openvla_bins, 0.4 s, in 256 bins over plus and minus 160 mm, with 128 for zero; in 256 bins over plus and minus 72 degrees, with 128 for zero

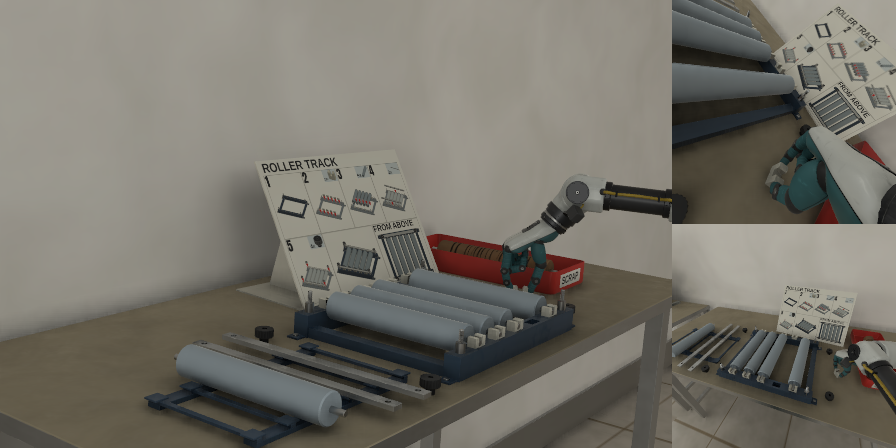R 369 125 2039, -5 98 19, -99 -7 11, 13, tips 15 26 124, 15 65 125, 7 43 65, -10 41 58, -21 40 52. Base. Camera 532, 5 -98 -19

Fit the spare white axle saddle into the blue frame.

129 84 118 128 128 128 0 128 128 128 128 128 128 128 129 126 127 129 127 128 128 128 128 128 128
